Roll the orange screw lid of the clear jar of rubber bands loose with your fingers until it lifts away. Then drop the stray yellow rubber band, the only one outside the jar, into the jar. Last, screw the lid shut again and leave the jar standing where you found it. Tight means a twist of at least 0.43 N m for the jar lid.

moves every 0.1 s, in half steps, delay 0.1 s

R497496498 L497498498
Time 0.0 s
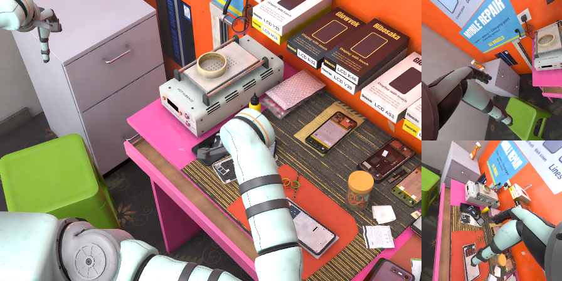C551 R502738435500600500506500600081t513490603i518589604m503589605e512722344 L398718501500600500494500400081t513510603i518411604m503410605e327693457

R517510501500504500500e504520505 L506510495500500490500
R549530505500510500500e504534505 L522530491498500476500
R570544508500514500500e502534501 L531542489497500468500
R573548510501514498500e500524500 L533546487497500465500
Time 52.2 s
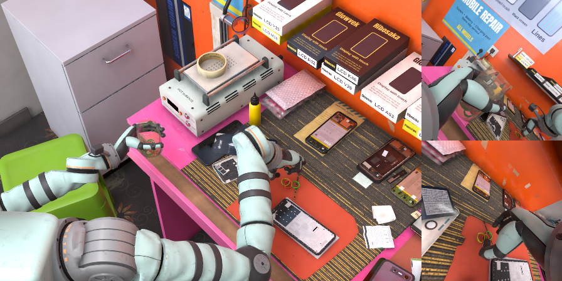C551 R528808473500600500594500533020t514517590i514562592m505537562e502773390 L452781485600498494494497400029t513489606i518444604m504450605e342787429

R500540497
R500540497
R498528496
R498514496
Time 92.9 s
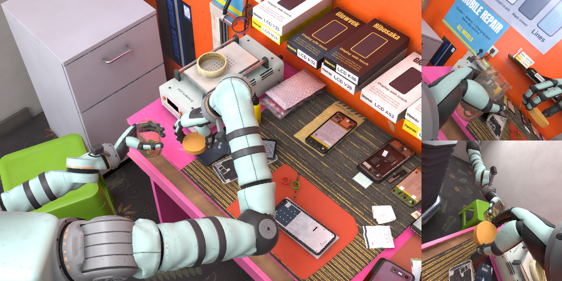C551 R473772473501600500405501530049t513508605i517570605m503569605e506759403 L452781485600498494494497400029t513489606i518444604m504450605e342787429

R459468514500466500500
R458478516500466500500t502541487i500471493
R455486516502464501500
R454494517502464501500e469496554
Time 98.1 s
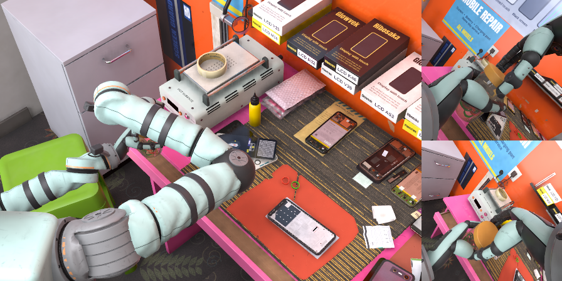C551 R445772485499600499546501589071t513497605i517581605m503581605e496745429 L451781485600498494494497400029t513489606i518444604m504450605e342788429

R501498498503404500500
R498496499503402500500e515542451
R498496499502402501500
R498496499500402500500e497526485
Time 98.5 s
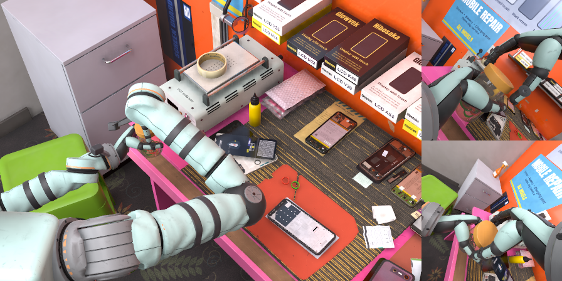C551 R445772485500600500475500597070t513498604i517580605m503581605e500756417 L451781485600498494494497400029t513489606i518444604m504450605e342787429

R498496499500404500500
R498498499500404500500
R498496499500402500500e477500533
R498496499500404500500
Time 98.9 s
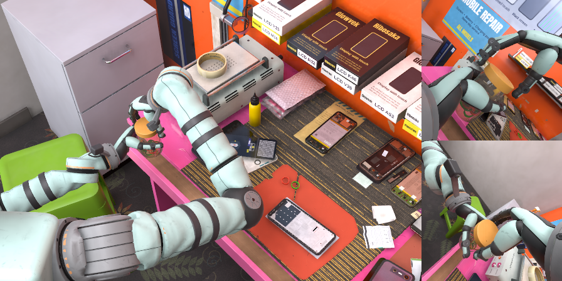C551 R445772485500600499416501554070t513498604i517580605m503581605e499759417 L451781485600498494494497400029t513489606i518444604m504450605e342787429

R497496498500404500500
R497496498501402498500
R498496499501410498500e465468556
R498496499500446500500
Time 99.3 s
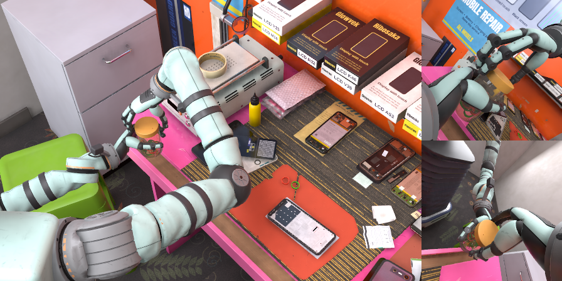C551 R445772485500600500401500484070t513498604i517580605m503581605e493754427 L451781485600498494494497400029t513489606i518444604m504450605e342787429

R497496498500482500500
hold
hold
R498496499t500503500i500497500m500497500
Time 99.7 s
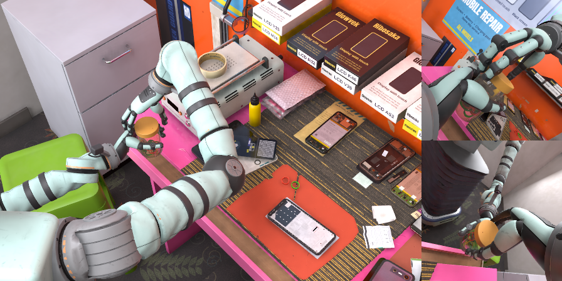C551 R445772485499600500405499468070t513498604i517580605m503581605e491752432 L451781485600498494494497400029t513489606i518444604m504450605e342787429

Rt500505500i500495500m500495500
Rt500505500i500495500m500495500
Rt500505500i500495500m500495500
Rt500505500i500495500m500495500 Lt502472496
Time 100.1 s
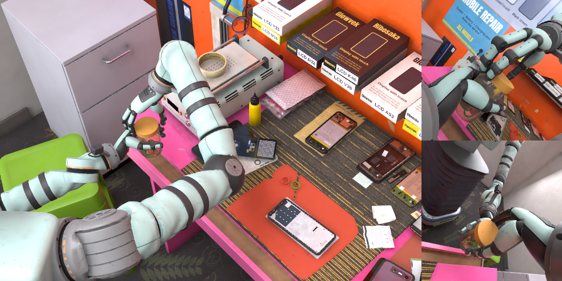C551 R445772485499600500405500469061t513503604i517576605m504576605e490752432 L451781485600498494494497400029t513489606i518444604m504450605e342787429

Rt500505500i501500500m500495500
Rt500505500m500495500
Rt499500500i500499500m500500501
Rt500514499i499489500m500495499
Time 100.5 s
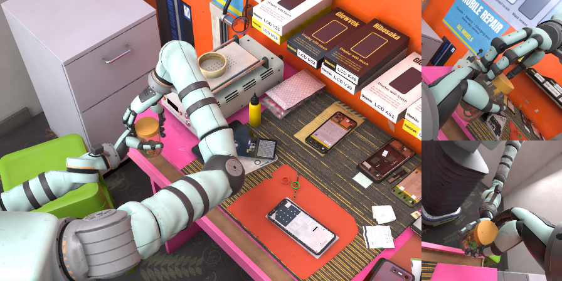C551 R445772485499600500405500469054t513507604i518575605m504573605e490752432 L451781485600498494494497400029t513489606i518444604m504450605e342787429

Rt502530494i499479498m500489498
Rt504540488i499472495m500484496
Rm500485497
Rt504540487i499471494m501483496
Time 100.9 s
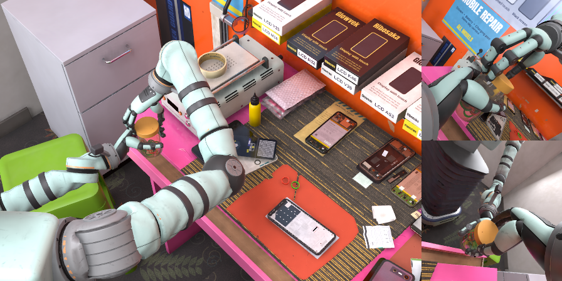C551 R445772485499600500405500469050t512510604i518573605m503572605e490752432 L451781485600498494494497400029t513489606i518444604m504450605e342787429

hold
hold
R497496498501540498500
R498498496498580499500
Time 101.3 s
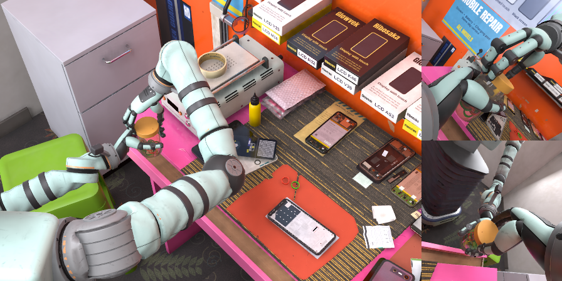C551 R445772485500600500404500473049t512510605i518573605m503571605e490752432 L451781485600498494494497400029t513489606i518444604m504450605e342787429

R501496496500594500500e530536448
R500496497502596501500
R498498499502596501500
R498496499500594500500e519508462
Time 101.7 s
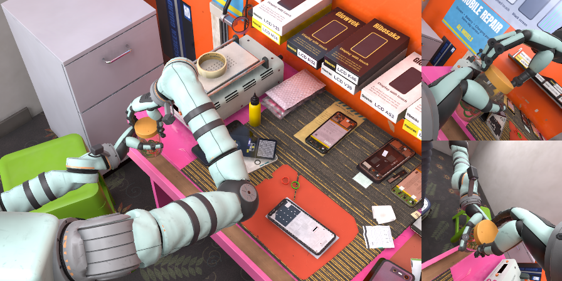C551 R445772485500600500409501542049t512510605i518572605m504571605e497758421 L451781485600498494494497400029t513489606i518444604m504450605e342788429

R497496498500594500500
R497496498502594501500e511494489
R497498498502594501500
R497498500500594500500t505541486m500485497e496478522
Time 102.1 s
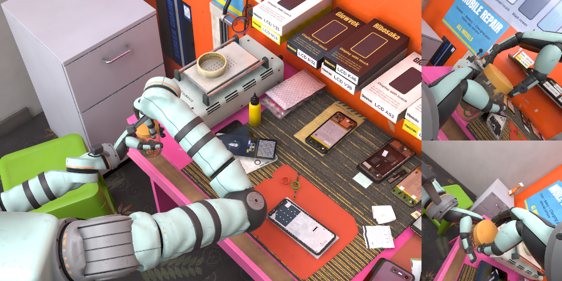C551 R445772485500600499459500591049t512509605i518572605m504571605e501758415 L451781485600498494494497400029t513489606i518444604m504450605e342787429

R497496500500594500500
R498496499501594498500
R498496499501584498500t510541487
R499496502500574500500t515542487i498474495m499484497
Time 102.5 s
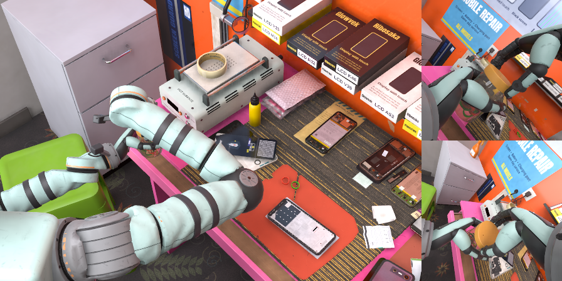C551 R445772485500600500527500596049t503509604i519570605m504571605e499751422 L452781485600498493493497400029t513489606i518444604m504450605e342787429

R500496500500570500500
R498496499498566499500t521542487e478424549
R498496499498544499500t523542486
Rt524542486i494475494
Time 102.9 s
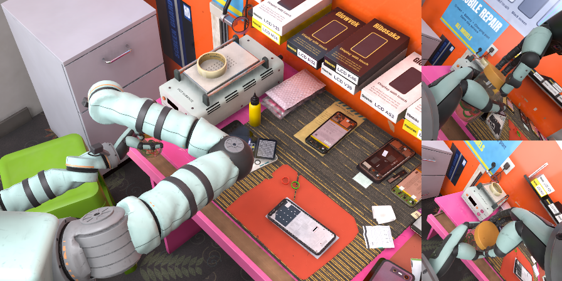C551 R445772485500600500567500574047t500510603i522569605m504570605e495738432 L451781485600498492492497400029t514489606i518444604m504450605e342787430

Rt525542485i494474494
R501496498t526542485
Lt500479498i499513497m500505498
Lt500493500i499504499m500502499
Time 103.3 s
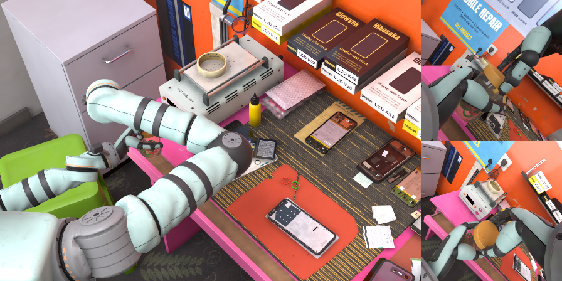C551 R445772485500600500569500573047t503510603i520570605m503570605e494736433 L451781485600498492492497400029t514489606i518444604m504450605e341786431

L497496498501494498500t500501500i500499500m500499500
hold
Rt516543484m500490497 Lt500501500i501500500m500499500
Rt507543485i499473494m501493498 Lt500501500i501500500m500498500
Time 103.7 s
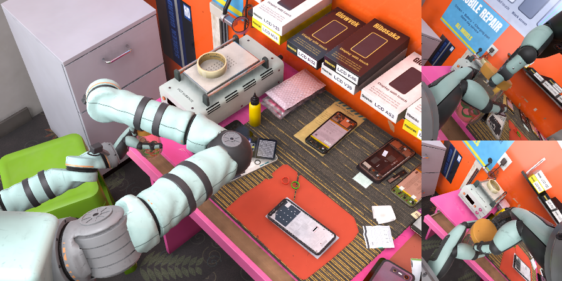C551 R445772485500600500569500572047t522508604i516571605m502565604e494735433 L451781485600498492492497400035t514492606i518439604m504449605e342787430

Lt499505501i500495501m500492500
Rt496542486 Lt499515498i500485501m500483500
Rt495542486 Lt499518496i499478500m500473500
Rt494541486 Lt500517495i499478498m500475501
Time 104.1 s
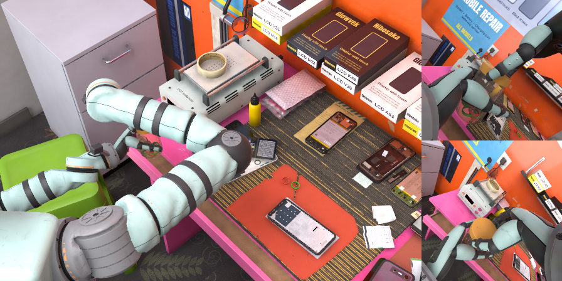C551 R445772485500600500570500571045t527509604i514571605m501564604e494735433 L451781485600498493493497400059t513503605i519426605m504437605e342787429

Rt493541486i503473494 Lt500508498i499484497m500481500
Lt500500501i499491496m500490499
Rt494541487m502493499 Li499498498
Rt495537489i501473495m502493499 Li499502500
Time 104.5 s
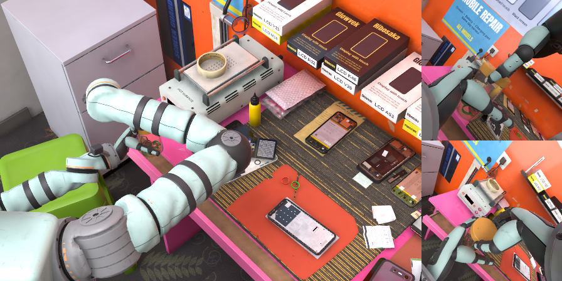C551 R445772485500600500570500571046t521510604i516572605m501566604e494735434 L451781485600498494494497400081t513513603i517406601m504413606e342787429

Rt494530493i500478497m502495499 Li500505502
Rt496529493 Lt500499500i500509504
Lt500498501i500511504
Rt501531492m502492498 Li500510503
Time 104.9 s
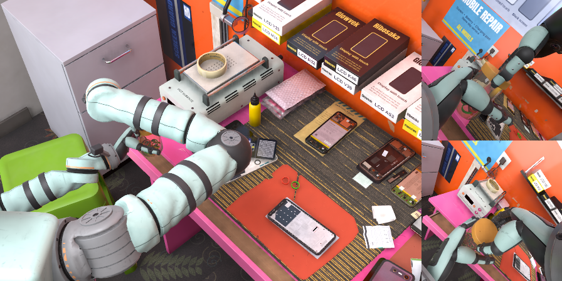C551 R445772485500600500570500571048t513510604i518572605m502568605e494735434 L451781485600498494494497400081t513510603i517412604m504412605e342788428

Rt503535490i499475496m502490498 Li501508502
Rt504539488i499472495m502488498 Li501506501
Rt504540487i499471494 Li501505501
Li500504501
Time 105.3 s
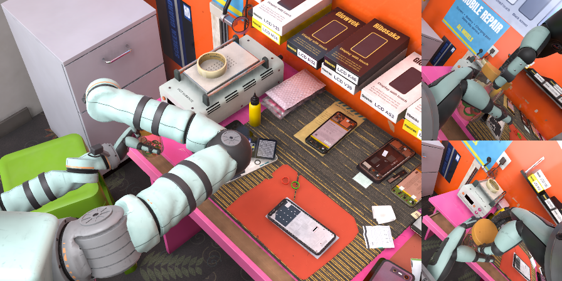C551 R445772485500600500570500571048t512510604i518572605m503568605e494735434 L451781485600498494494497400080t513509604i517421606m504412605e342788429

Rt505540487m501488497 Li500504501
hold
hold
hold
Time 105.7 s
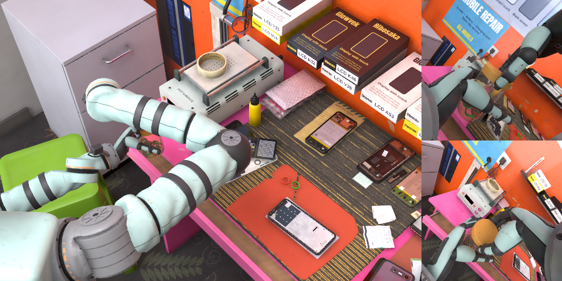C551 R445772485500600500570500571048t511510604i518572605m503568605e494735434 L451781485600497494494497400079t513509604i517423607m504412605e342788429

Li500501500
hold
hold
Rt507540487
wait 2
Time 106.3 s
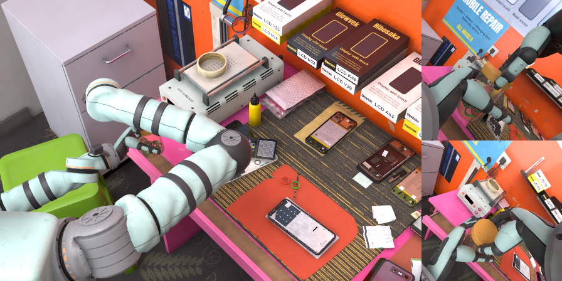C551 R445772485500600500570500571048t512510604i518572605m503568605e494735434 L451781485600497494494497400079t513509604i517423607m504412605e342788429

hold
hold
Li501501500
hold
hold
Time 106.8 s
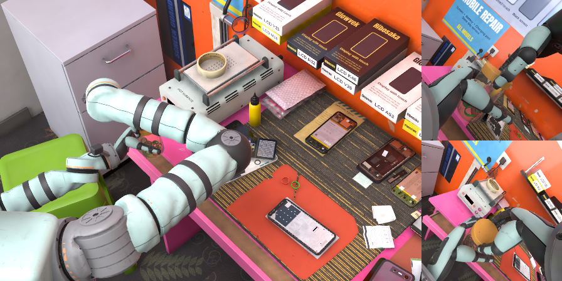C551 R445772485500600500570500571048t513510604i518572605m503568605e494735434 L451781485600497494494497400079t513509604i517423606m504412605e342788429

Li500502501
hold
hold
Li500502500
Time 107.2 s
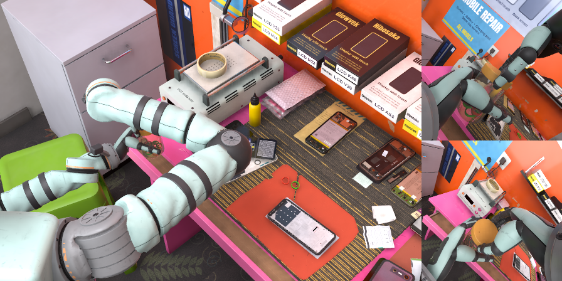C551 R445772485500600500570500571048t513509604i518572605m503568604e494735434 L451781485600497494494497400079t513509604i517422607m504412605e342788429

Li500501500
hold
hold
Li500501500
Re494522501
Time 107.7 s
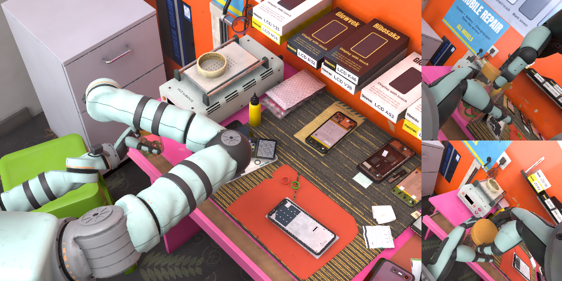C551 R445772485500600500570500571048t513510604i518572605m503568604e494735434 L451781485600497494494497400079t513509604i517422607m504412605e342788429

R501496498e494536498
R536498495501496498500e523528470
R579498492501488498500e554514436
R603498488500484500500e564512413 Li500497500
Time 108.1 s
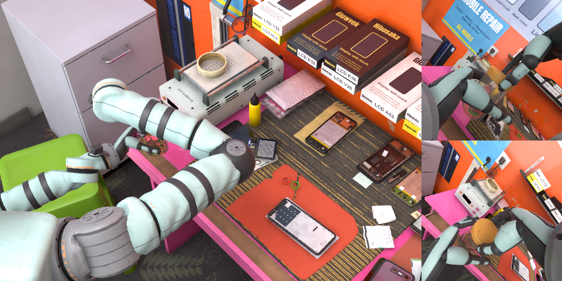C551 R451772485500600500569500573048t514510605i518572605m503568604e496739431 L451781485600497494494497400079t513509604i517422606m504412605e343787429

R605500485502484501500e560510405 L500496497i500492499
R603502478503484500500e551514401 Li500492498
R600506471501482498500e544506397 Li500495499
R601508467498482499500e539482396
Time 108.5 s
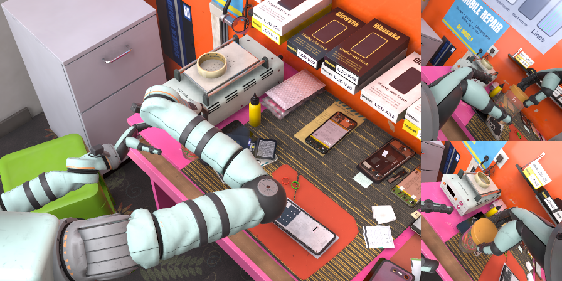C551 R474773481499600501559500581047t514510605i518572605m503568604e509741410 L452781485600498494494497400081t513509604i517415606m504412605e343788429

R602510465498482499500e532472396
R600510465501482498500
R600508465501482498500 Li500499500
R600508465500482497500e506494426
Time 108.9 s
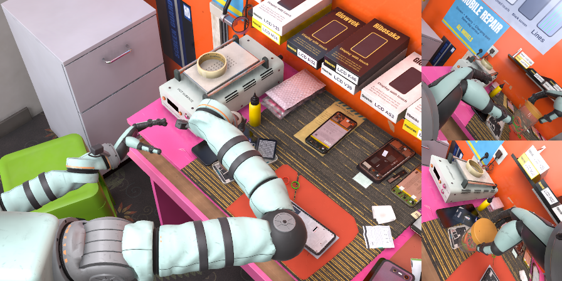C551 R497776474499600501547500588047t514510605i518572605m503567604e517735387 L452781485600498494494497400081t513509604i517414605m504412605e343787428

R600508465498482499500
R601510464500482500500
R601510464501482498500
R601510464500482497500
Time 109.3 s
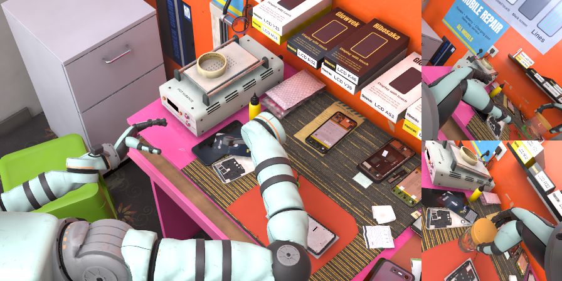C551 R520778467499600501534500594047t514510605i518572605m503567604e517736372 L451781485600498494494497400081t513509604i517413605m504412605e343787428

R600510465500482497500e494532485
R598508467500482497500t503540487i498471494m501490499e494534498
R600508465498482499500
R600508465498482499500
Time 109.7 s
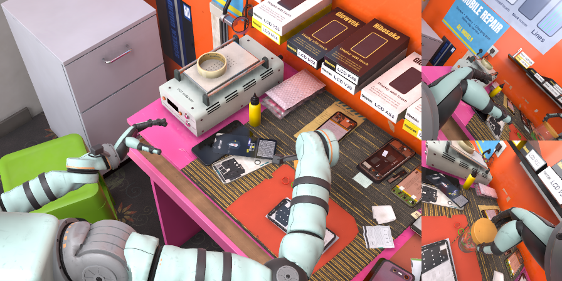C551 R543781460499600501520499598047t514510605i518572605m503568605e516743367 L451781485600498494494497400081t513509604i517413605m504412605e342788429

R600510468500484497500
R591524479500486497500
R579540495500488497500
R552544507
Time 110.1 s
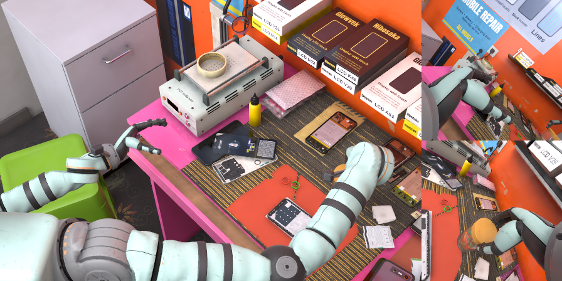C551 R565786455499600501509499600047t514510605i517572605m503568605e515747376 L451781485600498494494497400081t513509604i517413605m504412605e342788429

R525544514
R505526509
R498506503t502540486m502489497
R496498499498498499500
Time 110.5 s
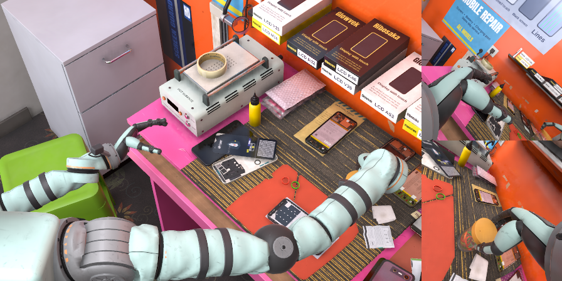C551 R570794457500600501507499600047t514510604i517572605m503568605e514749388 L451781485600498494494497400081t513509604i517413605m504412605e342788429

hold
hold
Rt501535490i499475496m501490498
R494494495t500515498i499489499m500496499
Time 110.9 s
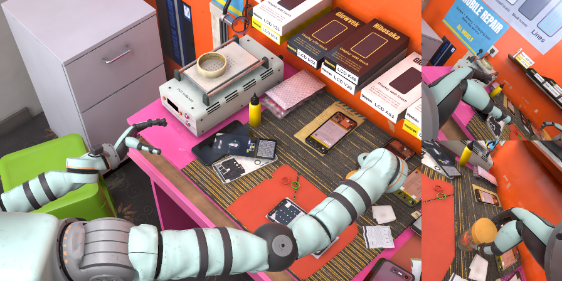C551 R570794457500600501506499600047t513510604i517572605m504568605e514749389 L451781485600498494494497400081t513509604i517413605m504412605e342788429

R482466484t501500500i500501500m500501500
R468438470t501499500i500501500
R447438454t501499500i500501500m501501500
R431454442t500499500i500502500m500502500
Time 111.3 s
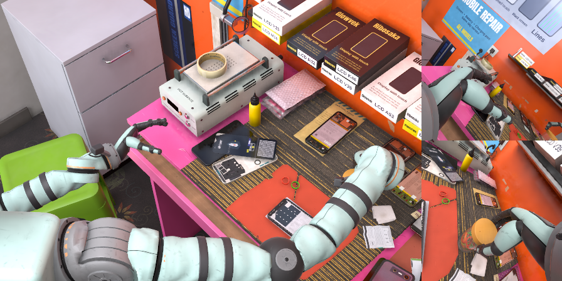C551 R566787453500600500507500600052t514507604i518574605m503570605e515748380 L452781485600498494494497400081t513509604i517413605m504412605e342788429

R426462436t500497499i500504500m500504500
R429464438t499490499i500509500m500510500
R437470447t499487500i500510500m500513500
R447476457t499491500i500506500m500509500
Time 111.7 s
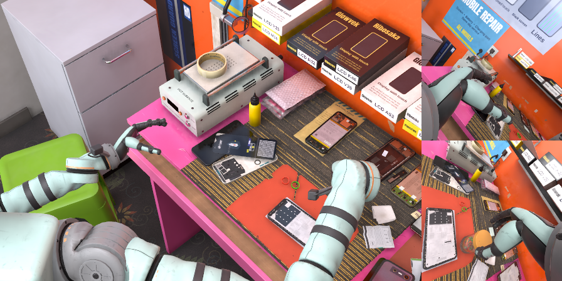C551 R551779439501600501507499600066t513501604i518581605m503577605e514745356 L451781485600498494494497400081t513509604i517413605m504412605e342788429

R468484473t500497500i500502500
Ri500499500
Ri500498500
R497496500500500500500i500498500
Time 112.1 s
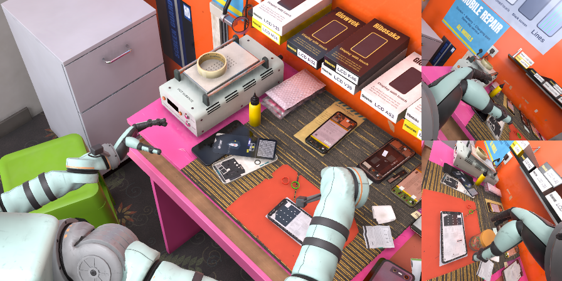C551 R546777435500600500506500600076t513495604i518585605m503583605e511744348 L451781485600498494494497400081t513509604i517413605m504412605e342788429

hold
hold
hold
hold
R523518520500510500500t500499500i500501500m500501500
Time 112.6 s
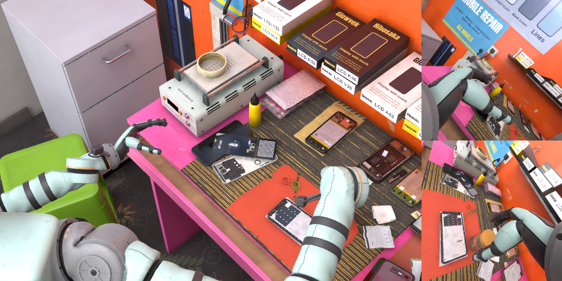C551 R546777435500600500506500600075t513495604i518583605m503583605e511744348 L451781485600498494494497400081t513509604i517413605m504412605e342788429

R548538539500518500500
R552540545500518500500
R542532537500516500500
R522514517
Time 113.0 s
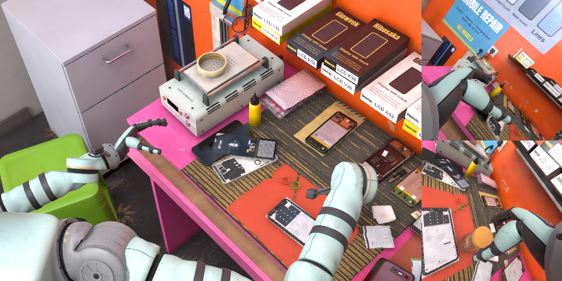C551 R555785443499600500518500598077t513494604i518584605m503584605e514745357 L452781485600498494494497400081t513509604i517413605m504412605e343788429

R506500502
hold
hold
R497516500501502498500t500503500i500497500m500498500
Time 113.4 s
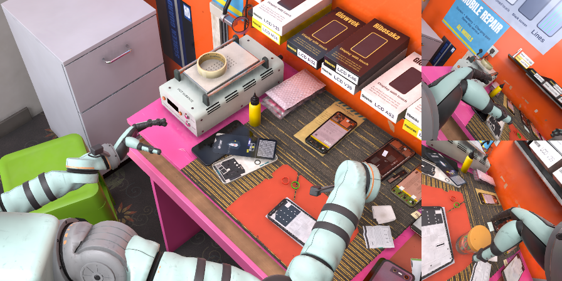C551 R557786444499600500520500598077t513494604i518584605m503584605e514746361 L451781485600498494494497400081t513509604i517413605m504412605e342788429

R497532500t500506501i500497501m500499500
R498532499t500516501i500491501m500495500
R498522499t500504501i500499500m500499500
R498510499t500510500i500494500m500496500
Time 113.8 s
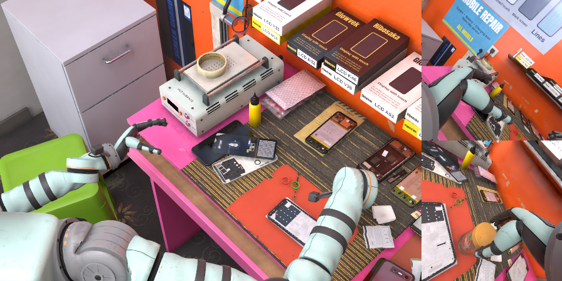C551 R557793445500600500521500598063t513504605i518578606m503581605e513749361 L452781485600498494494497400081t513509604i517413605m504412605e342788429

Rt500493499i500503499m500501500
R497496498m500501500
Rm500501500
hold
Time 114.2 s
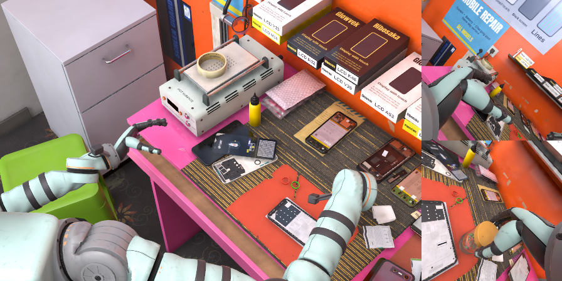C551 R557794445500600500521500598068t513500605i518580605m503581605e513750361 L451781485600498494494497400081t513509604i517413605m504412605e342788429

Rt500503500i500497500m500497500
Rt500506500i500495500m500495500
Ri500495500m500495500
Rt500505500i500495500m500495500
Rt500505500i500495500m500495500
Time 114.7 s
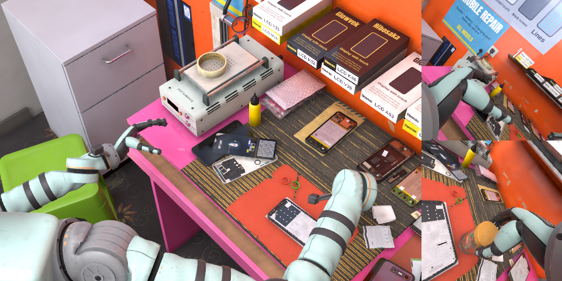C551 R557794445500600500521500598059t513504604i518575605m503576605e513750361 L451781485600498494494497400081t513509604i517413605m504412605e342788429

Rt500505500i500495500m500495500
Rt499500500i501500500m500495500
Rm500498500
Rt501516499i500490500m500496499
